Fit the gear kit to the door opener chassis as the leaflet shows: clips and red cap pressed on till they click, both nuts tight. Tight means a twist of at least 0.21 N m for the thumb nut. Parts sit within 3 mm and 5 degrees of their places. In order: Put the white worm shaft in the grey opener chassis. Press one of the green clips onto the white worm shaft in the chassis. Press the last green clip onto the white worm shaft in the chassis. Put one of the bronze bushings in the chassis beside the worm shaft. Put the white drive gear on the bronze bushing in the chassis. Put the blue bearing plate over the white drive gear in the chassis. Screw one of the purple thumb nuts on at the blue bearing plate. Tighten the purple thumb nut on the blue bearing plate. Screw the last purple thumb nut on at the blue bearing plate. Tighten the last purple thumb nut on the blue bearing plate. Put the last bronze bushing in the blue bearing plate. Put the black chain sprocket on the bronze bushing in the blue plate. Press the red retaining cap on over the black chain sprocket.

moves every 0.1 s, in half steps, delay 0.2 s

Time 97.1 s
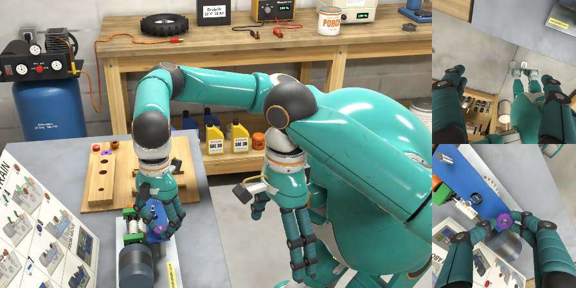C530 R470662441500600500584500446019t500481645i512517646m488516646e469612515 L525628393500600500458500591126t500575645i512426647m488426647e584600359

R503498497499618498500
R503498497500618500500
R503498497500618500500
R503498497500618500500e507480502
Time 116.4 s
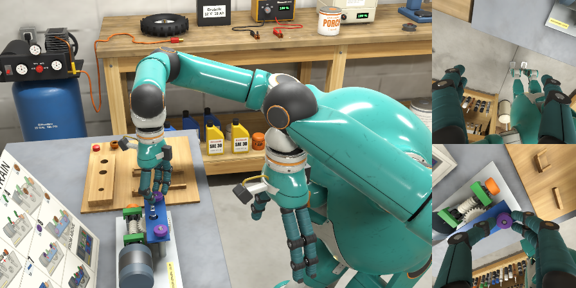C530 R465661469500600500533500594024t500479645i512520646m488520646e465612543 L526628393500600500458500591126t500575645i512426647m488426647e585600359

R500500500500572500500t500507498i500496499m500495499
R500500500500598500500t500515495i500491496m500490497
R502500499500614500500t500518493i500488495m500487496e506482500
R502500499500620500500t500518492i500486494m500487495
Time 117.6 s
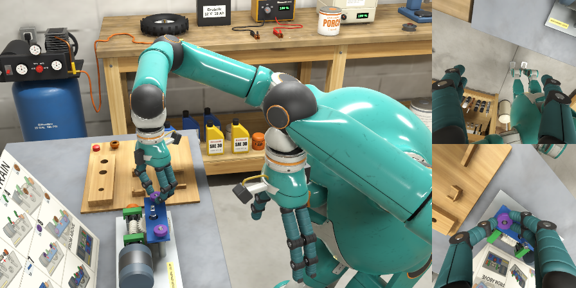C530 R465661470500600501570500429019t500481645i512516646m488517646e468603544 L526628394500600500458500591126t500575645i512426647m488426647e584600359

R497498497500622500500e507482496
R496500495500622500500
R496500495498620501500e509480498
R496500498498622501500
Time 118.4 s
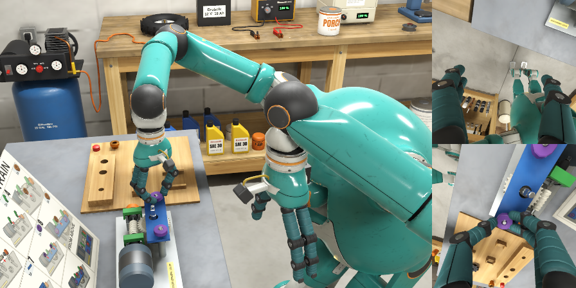C530 R465661469501600500410501457019t500481645i512516646m488517646e472595543 L526628393500600500458500591126t500575645i512426647m488426647e584600359

R496500501500620500500
R497500503501620502500
R498500501501620502500t500516493i500489496m500489496e515476495
R498500501500612500500t500506498i500496499m500496499
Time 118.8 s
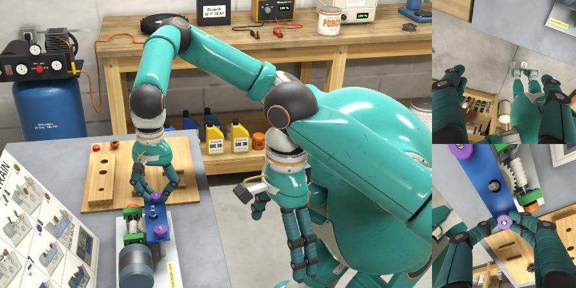C530 R465661469501600500405501533019t500481645i512516646m488517646e473591542 L526628393500600500458500591126t500575645i512426647m488426647e585600359

R500498503500596500500t500499500i500501500m500501500
R501498502500562500500t500498500i500502500m500502500
R501500502t500498500i500503500m500503500
Rt500497500i500504500m500504500
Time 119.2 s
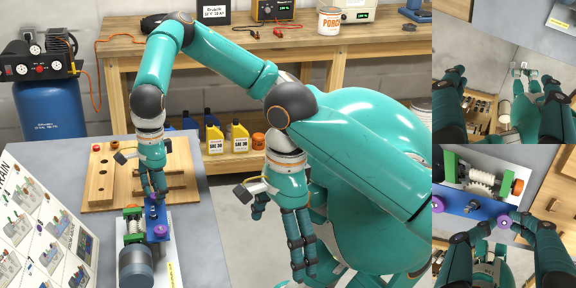C530 R465661469500600500458500591021t500479645i512516646m488518646e476587542 L526628393500600500458500591126t500575645i512426647m488426647e584600359

Rt500494500i500508500m500506500
Ri500507500
Rt500498500
R499500498500488500500e503496497
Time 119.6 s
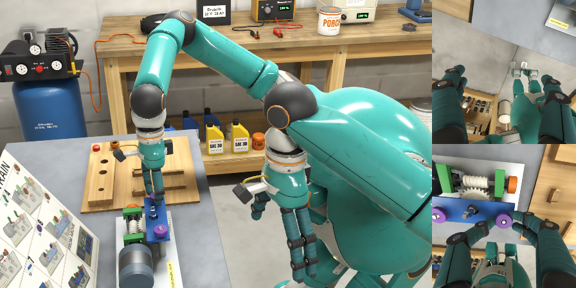C530 R465661469500600500468500595030t500475645i512521646m488522646e476587542 L526628393500600500458500591126t500575645i512426647m488426647e584600359

R500500500500454500500
R502500499500420500500
R500500500500396500500m500501500e487520506
R497500500500384500500
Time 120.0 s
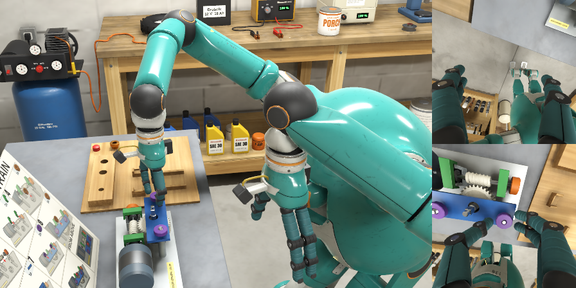C530 R465661469500600500454500589036t500473645i512526646m488525646e476587542 L526628393500600500458500591126t500575645i512426647m488426647e584600359

R500500500500380500500e488520505
R500502500500380500500
R500500500500380500500
R499500498500380500500e490520503
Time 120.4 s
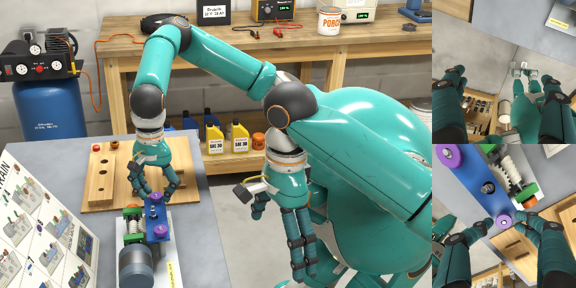C530 R465661469500600500401500516036t500473645i512526646m488526646e472593543 L525628393500600500458500591126t500575645i512426647m488426647e585600359

R500500500500380500500
R500500500500380500500e491518502
R500500500500378500500
R500500500500380500500e493516501
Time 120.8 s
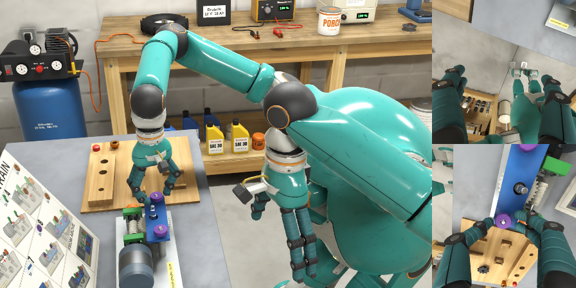C530 R465661469500600500419500442036t500473645i512526646m488526646e471596543 L526628393500600500458500591126t500575645i512426647m488426647e585600359

R500502500500378500500
R502500499500380500500e494514500
R500500500500380500500
R500500500500380500500
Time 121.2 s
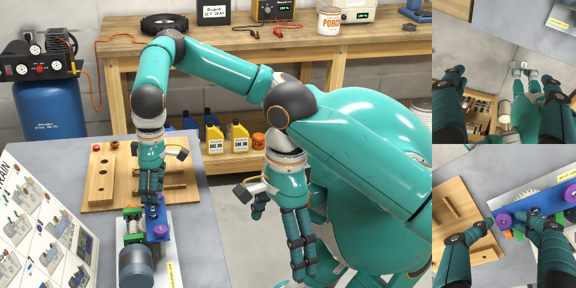C530 R465661469500600500495500400036t500473645i512526646m488526646e469600544 L526628393500600500458500591126t500575645i512426647m488426647e585600359

R500500500500380500500e494514500
R500500500500378500500
R499500498500378500500
R499502498500380500500e495514494
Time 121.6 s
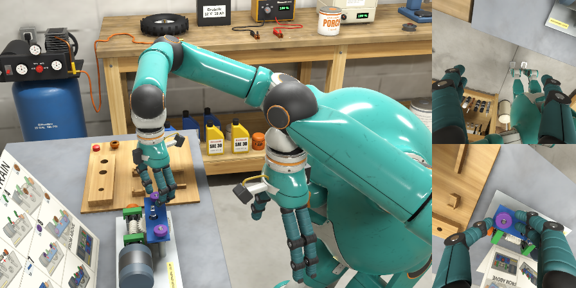C530 R465661469500600500574500433036t500473645i512526646m488526646e468604544 L525628393500600500458500591126t500575645i512426647m488426647e584600359

R500500500500380500500
R500500500501380502500
R502500499500380500500e495516497
R502500499500384500500t500505500i500496500m500496500
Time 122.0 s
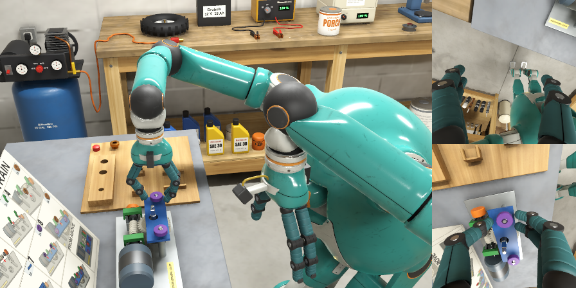C530 R465661469500600500599500516036t500473645i512526646m488526646e466607544 L525628393500600500458500591126t500575645i512426647m488426647e584600359

R500500500500392500500e497510500
R500500500500412500500i500496500m500496500
R500498500500452500500t500504500i500496500m500496500
Rt500504500i500496500m500496500
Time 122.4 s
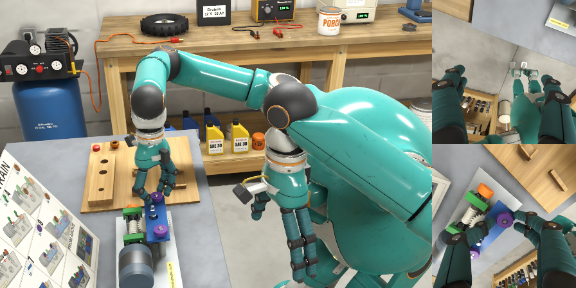C530 R465661469500600500552500585030t500476645i512524646m488524646e465611543 L526628393500600500458500591126t500575645i512426647m488426647e585600359

R500500500500498500500t500504500i500496500m500496500
R500500500t500499500i500496500m500496500
Rt500502500i500499500m500499500
R500500500500512500500t500510497i500493498m500494498
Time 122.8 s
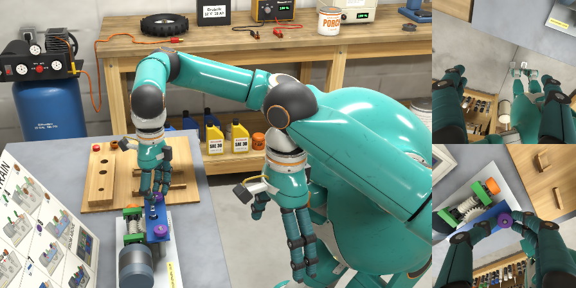C530 R465661469500600500533500595023t500480646i512520647m488520646e465611543 L526628393500600500458500591126t500575645i512426647m488426647e584600359

R500502500500548500500t500519493i500488496m500488496
R500502500500582500500t500521490i500484494m500485494e504486502
R500500500500604500500
R500500500500616500500t500521491i500483494m500485495
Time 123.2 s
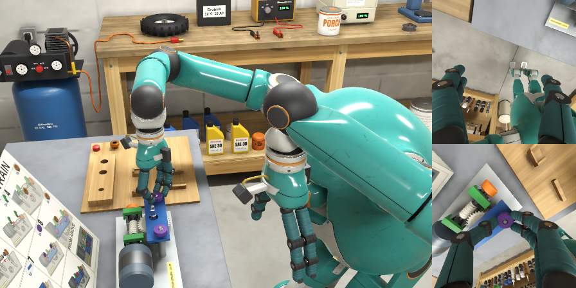C530 R465661469500600500561500579019t500482645i512519646m488518646e465610543 L525628393500600500458500591126t500575645i512426647m488426647e584600359

R501500502500622500500t500520491e505484503
R503500500500620500500
R502500499500620500500e506482498
R502500499500620500500
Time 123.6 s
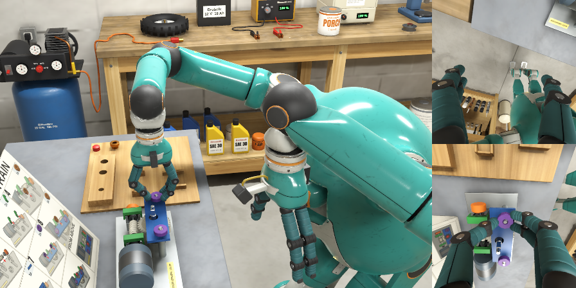C530 R464661469500600500600500504019t500482645i512518646m488517646e466607543 L525628393500600500458500591126t500575645i512426647m488426647e584600359

R503500497498622501500
R502502496498620501500e506484498
R502502496500620500500
R500500494500622500500e507480496
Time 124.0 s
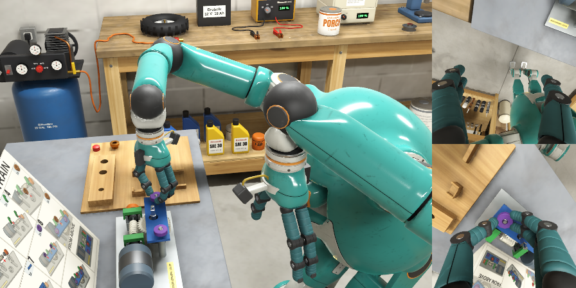C530 R464661469500600500574500433019t500482645i512518646m488517646e467605544 L525628394500600500458500591126t500575645i512426647m488426647e584600359

R500502494500622500500
R499502496498620501500e509480498
R499500496498620501500
R499500496498620501500
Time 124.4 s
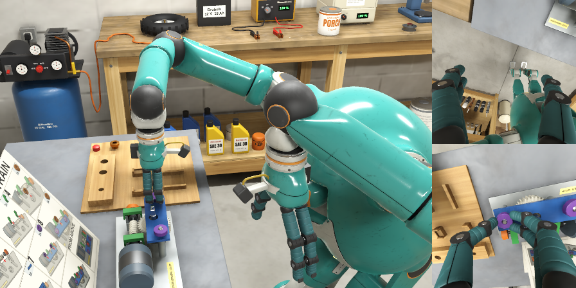C530 R465661469500600501482501402019t500481645i512517646m488516646e469600543 L526628394500600500458500591126t500575645i512426647m488426647e585600359

R498500494499620498500e509480498
R498500494500620500500
R497502497498622501500
R497502497498622501500e511478498
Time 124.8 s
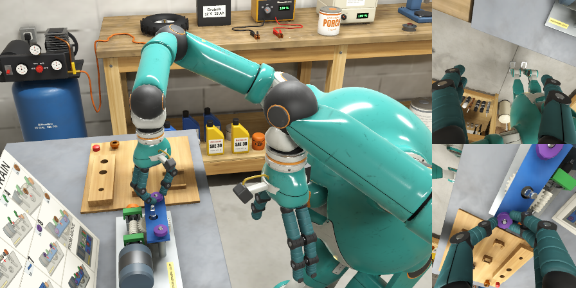C530 R465661469501600501418501442019t500481645i512517646m488516646e470597543 L526628394500600500458500591126t500575645i512426647m488426647e584600359

R497500497500620500500
R497500497500620500500
R497502497498622501500e513476494
R496502498500618500500t500514495i500491497m500491497
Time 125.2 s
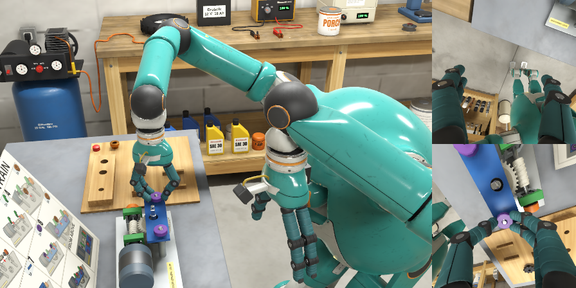C530 R465661469501600500404501527019t500481645i512517646m488516646e473592543 L526628393500600500458500591126t500575645i512426647m488426647e585600359

R496500498500608500500t500503499i500498499m500498499
R496500498500588500500t500499500i500501500m500501500
R497502500501548502500t500498500i500502500m500502500
R497502500501516502500t500497500i500503500m500503500e506492495
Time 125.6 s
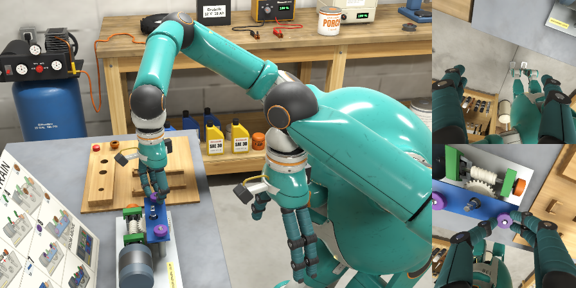C530 R465661469501600500455500589021t500480645i512518646m488518646e475588542 L526628393500600500458500591126t500575645i512426647m488426647e585600359

Rt500495500i500506500m500506500
Rt500494500i500507500m500507500
Ri500505500
R500500500500494500500t500498500
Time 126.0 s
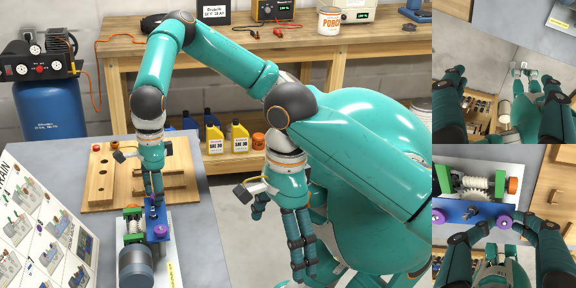C530 R464662469500600500468500595032t500475646i512523646m488523646e476587541 L526628393500600500458500591126t500575645i512426647m488426647e584600359

R502500499500462500500
R502498499500424500500
R500500500500398500500e488518505
R500500500499386498500
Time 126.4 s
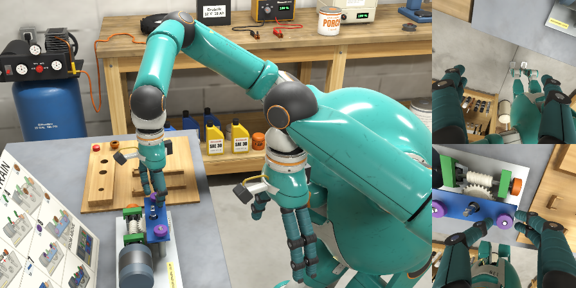C530 R465661469500600500442500582037t500473646i512526646m488526646e475589541 L526628393500600500458500591126t500575645i512426647m488426647e584600359

R502500499500380500500
R500500500500378500500e490520503
R500500500500380500500
R500500500500380500500
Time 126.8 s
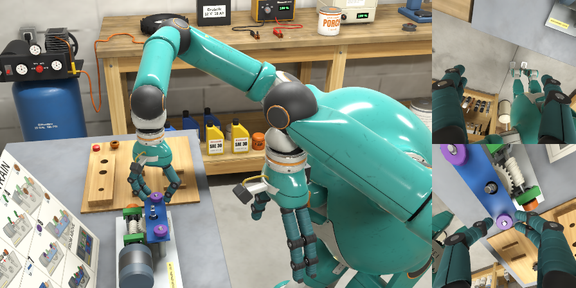C530 R465661469500600500400500509037t500473646i512526646m488526646e472593542 L525628393500600500458500591126t500575645i512426647m488426647e584600359

R500500500500380500500e491516502
R500500500500378500500
R500500500500380500500
R500502500502380499500e492520499
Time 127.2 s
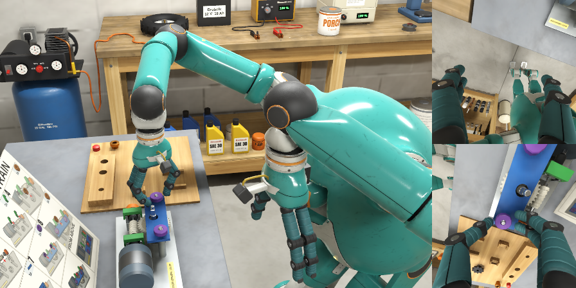C530 R465661469500600500423500436037t500473646i512526646m488526646e471596543 L525628393500600500458500591126t500575645i512426647m488426647e584600359

R500500500500380500500
R502498499500378500500e494514502
R500500500500380500500
R500500500500380500500
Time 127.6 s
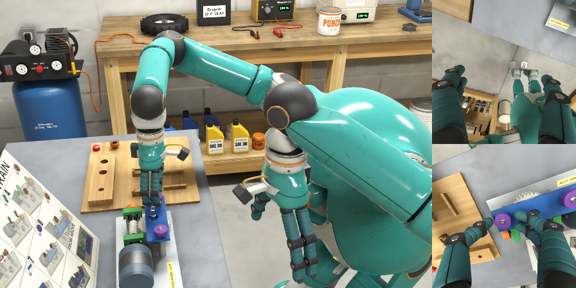C530 R465661469500600500502500400037t500473646i512526646m488526646e469601543 L526628393500600500458500591126t500575645i512426647m488426647e584600359

R498502501500380500500e493518498
R500500500500378500500
R502500499500378500500e496512498
R503500500500380500500
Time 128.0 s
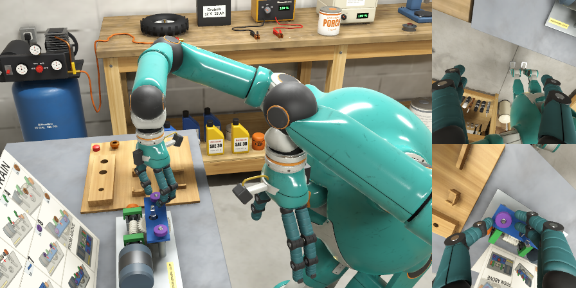C530 R465661469500600500585500448037t500473646i512526646m488526646e467605544 L525628393500600500458500591126t500575645i512426647m488426647e584600359

R500498500500380500500
R500500500500380500500e496512498
R500502500500380500500
R500500500498382501500t500505500i500496500m500497500
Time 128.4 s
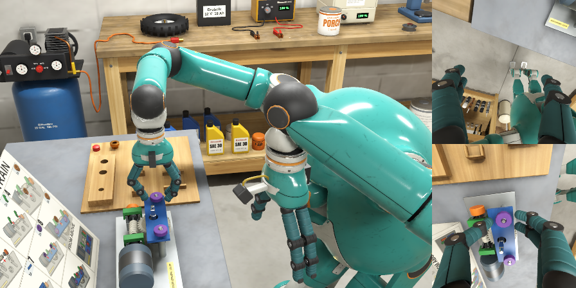C530 R465661469500600500594500534037t500473646i512526646m488526646e466608543 L525628393500600500458500591126t500575645i512426647m488426647e584600359

R500500500500390500500m500496500e496514498
R500498500500406500500t500505500i500496500m500496500
R500500500500444500500t500505500i500496500m500496500
Rt500505500i500496500m500496500
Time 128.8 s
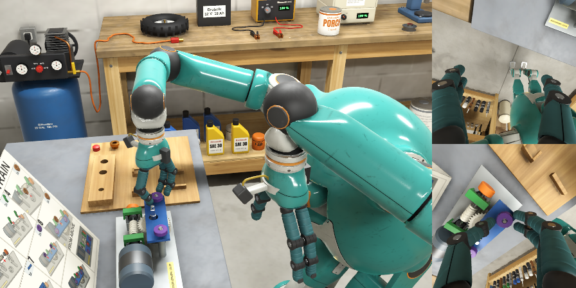C530 R465661469500600500548500588030t500477646i512523646m488523646e465611543 L525628393500600500458500591126t500575645i512426647m488426647e585600359

Rt500505500i500496500m500496500
R500500500500500500500t500500499i500499500m500496500
Rt500499499i500501500m500496500
Rt500505498i500497499m500498499
R500500500500506500500t500513496i500491497m500494498
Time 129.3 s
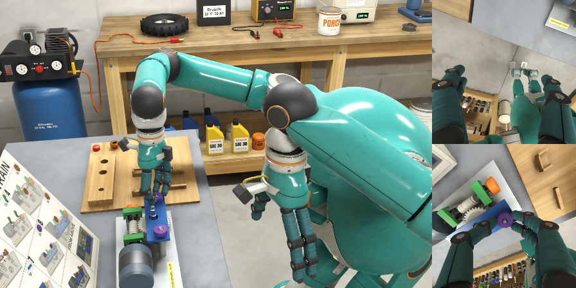C530 R465661469500600500532500595024t500479645i512521647m488519647e465612543 L526628393500600500458500591126t500575645i512426647m488426647e585600359

R500500500500538500500i500492498
R500498500500576500500t500513496i500491498m500492498e504486502
R501498502500602500500t500515495i500489497m500491497
R501500502500614500500t500516494i500487496m500489496e505482503
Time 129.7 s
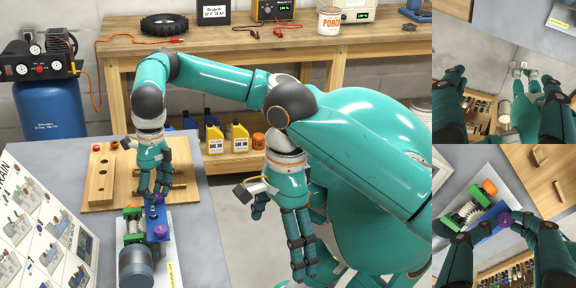C530 R465661469500600500550500587020t500482645i512519646m488518646e465612543 L525628393500600500458500591126t500575645i512426647m488426647e585600359

R501500502500618500500t500519492i500486495m500488495
R503500500500620500500t500521491i500485494m500487495e506482500
R503500500500622500500t500522490i500485494m500486495
R504500499500620500500m500487495
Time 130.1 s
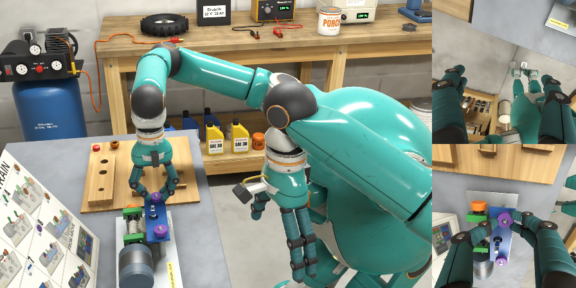C530 R464661469500600500598500520019t500482645i512518646m488517646e466608544 L525628393500600500458500591126t500575645i512426647m488426647e585600359

R504500499499620498500e506484498
R503500497499622498500
R505500496500620500500e507480496
R503500495500618500500
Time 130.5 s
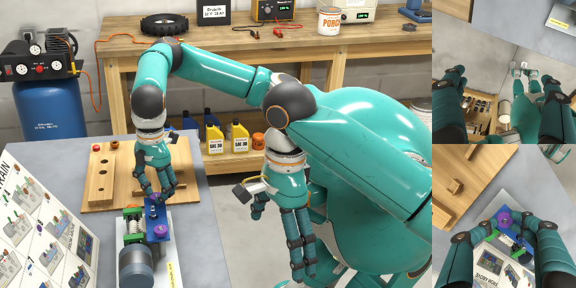C530 R464661469499600500577500436019t500482645i512518646m488517646e467605544 L525628393500600500458500591126t500575645i512426647m488426647e585600359

R503500495499620498500e507482496
R503500495499620498500
R503500495498620501500e509480498
R502500493498622501500
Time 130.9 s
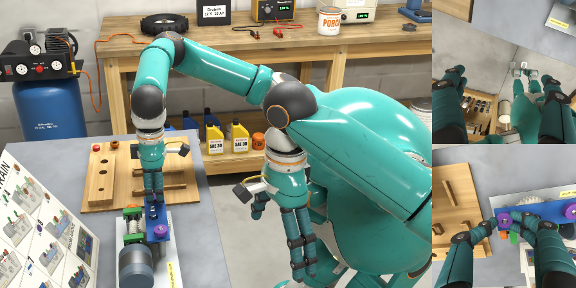C530 R465661470500600501498501400019t500482645i512518646m488517646e469601543 L525628394500600500458500591126t500575645i512426647m488426647e584600359

R502500493497622500500e509480498
R500500494497620500500
R500500494498620501500e510478497
R500500494500622500500
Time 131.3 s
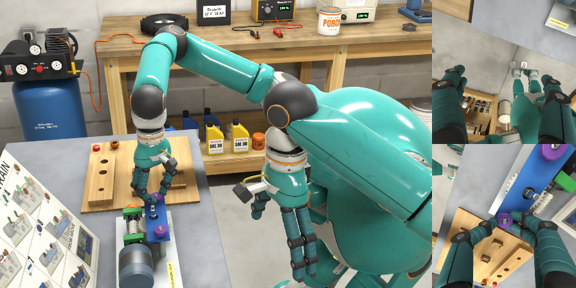C530 R465661470500600501421500439019t500482645i512518646m488517646e470597543 L526628394500600500458500591126t500575645i512426647m488426647e584600359

R498500494500620500500e510480494
R498500494498620501500
R497500497500622503500e513476494
R497500497498620501500t500516493i500489496m500490496
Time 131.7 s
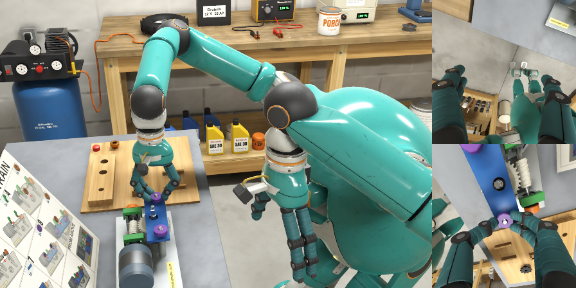C530 R465661469501600501403501523019t500482645i512518646m488517646e472593543 L526628393500600500458500591126t500575645i512426647m488426647e585600359

R497500497500610500500t500505498i500496499m500496499e515476493
R497500497500594500500t500499500i500501500m500501500
R497500497500556500500t500498500i500502500m500502500
R499500498500520500500t500497500i500503500m500503500
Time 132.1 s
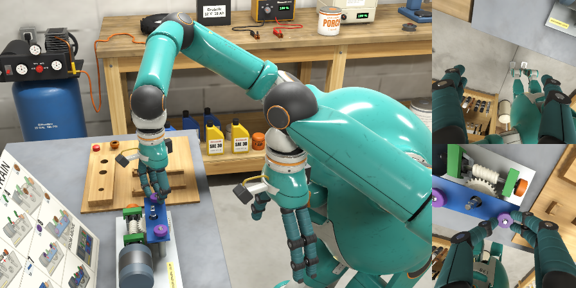C530 R465661469501600500452500588020t500481645i512519646m488518646e475588541 L526628393500600500458500591126t500575645i512426647m488426647e585600359

Rt500496500i500503500m500503500
Rt500493500i500506500m500506500
Rm500507500
Ri500503500m500504500
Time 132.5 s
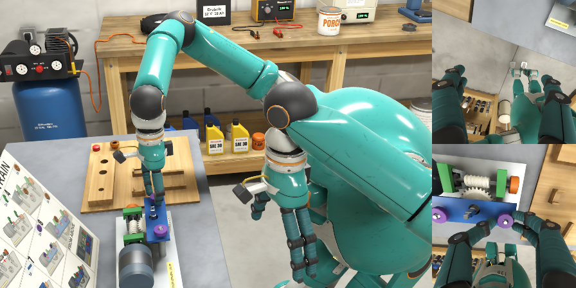C530 R465661469501600500467500594030t500476645i512523646m488523646e476587541 L526628393500600500458500591126t500575645i512426647m488426647e584600359

R500500500500486500500m500501500
R500500500500450500500
R498500501500416500500e491514505
R500500503498394501500
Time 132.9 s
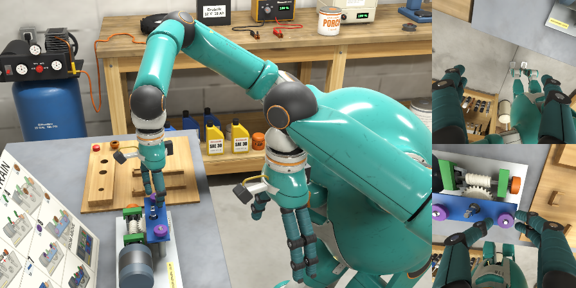C530 R465661468501600500459500591037t500473645i512526646m488526646e476587541 L526628393500600500458500591126t500575645i512426647m488426647e584600359

R501500502498384501500
R500502500500380500500e489520502
R500502500500380500500
R500500500500380500500
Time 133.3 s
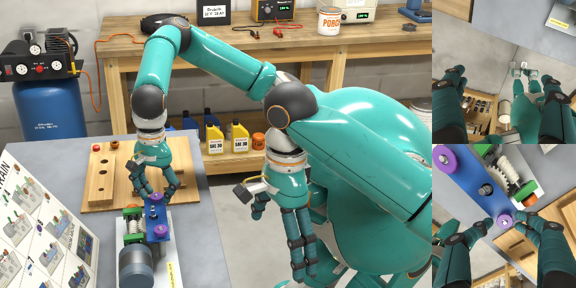C530 R465661469500600500403500524037t500473645i512526646m488526646e473592543 L526628393500600500458500591126t500575645i512426647m488426647e585600359

R500500500500380500500e490520501
R500500500500380500500
R500500500500380500500e492518499
R500502500500378500500
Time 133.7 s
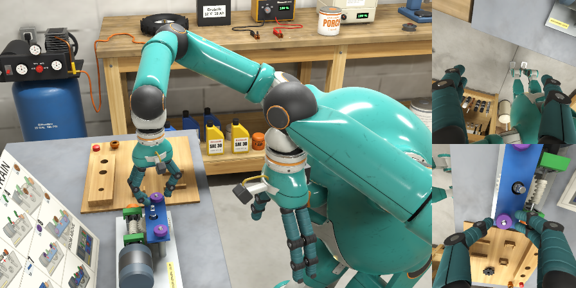C530 R465662469500600500414500449037t500473645i512526646m488526646e471596543 L525628393500600500458500591126t500575645i512426647m488426647e585600359

R500500500500380500500e493516501
R500500500500380500500
R500500500500378500500
R500502500500378500500e493518501
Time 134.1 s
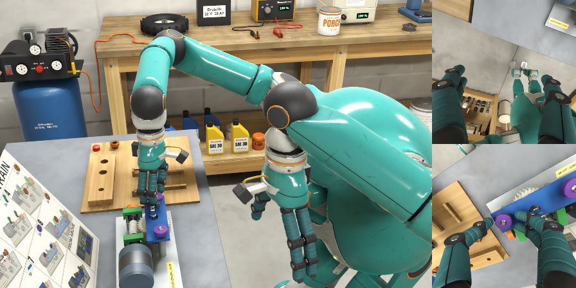C530 R465661469500600500486500401037t500473645i512526646m488526646e469600543 L525628393500600500458500591126t500575645i512426647m488426647e585600359

R500500500500380500500
R500500500501380502500e496512501
R500502500500380500500
R500500500500380500500e494516500
